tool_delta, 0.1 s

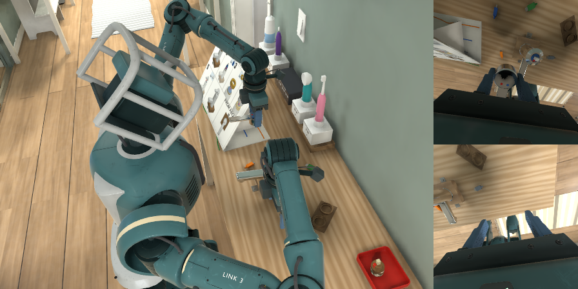R 85 813 555, 0 100 0, 21 0 -98, 80. L 52 814 904, -1 100 0, 22 1 -98, 44. Base. Camera 1062, -6 71 70, 100 9 0

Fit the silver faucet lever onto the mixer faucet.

R497513499500500500500 L508522502500500500490 B500500500
